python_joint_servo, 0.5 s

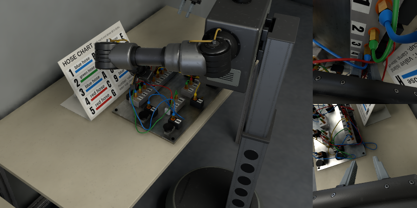R joints 105 92 -110 116 -60 22 -130, 382 -440 244, 20 54 -82, 94 -35 0, 40. L joints 81 7 -120 93 -30 -1 69, 427 -62 65, -12 -49 -86, 97 -24 1, 14. Torso joints 873. Base. Camera -114 1291 1232, 26 -70 -67, -93 -36 1
right.servo_j([1.825, 1.599, -1.912, 2.032, -1.045, 0.380, -2.276])
right.gripper.move(0.040)
left.servo_j([1.412, 0.116, -2.100, 1.631, -0.526, -0.013, 1.206])
left.gripper.move(0.014)
torso.move(0.873)
base.move(0.000, 0.000, 0.000)

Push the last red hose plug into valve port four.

right.servo_j([1.826, 1.599, -1.911, 2.032, -1.047, 0.381, -2.275])
left.servo_j([1.413, 0.114, -2.095, 1.632, -0.536, -0.012, 1.211])
left.gripper.move(0.007)
